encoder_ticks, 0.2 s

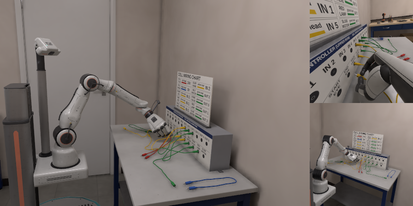R joints -10 20 101 -81 62 143, 748 -55 46, 65 -7 -76, -11 -99 -1, 0, tips 26 53 155, 26 78 157, 9 64 88, -15 62 79, -31 60 71. Torso joints 284. Base. Camera 78 -1394 573, 37 91 -20, 93 -37 4
1929,2274,3203,1126,2758,3673,0,26,53,155,26,78,157,9,64,88,-15,62,79,-31,60,71,284,0,0,2048

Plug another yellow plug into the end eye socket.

1937,2293,3142,1198,2804,3526,0,28,63,149,28,70,153,9,64,88,-15,61,79,-31,60,72,284,0,0,2048
